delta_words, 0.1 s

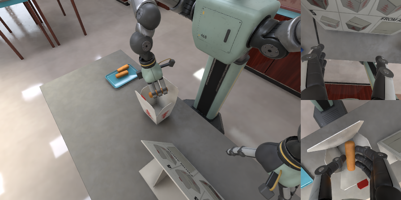R 14 505 448, 24 97 -5, 25 -11 -96, 21, tips 0 -21 144, 23 19 146, 0 18 146, -23 17 146. L 269 462 98, 0 100 0, -62 0 78, 126, tips 0 76 145, 23 -74 147, 0 -74 147, -23 -74 147. Base. Camera 1531, -3 79 62, 100 4 0

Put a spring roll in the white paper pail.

R down 31 tipright 1 close 15t500504498i500498500m500497499r500497499 L right 0 B500500500
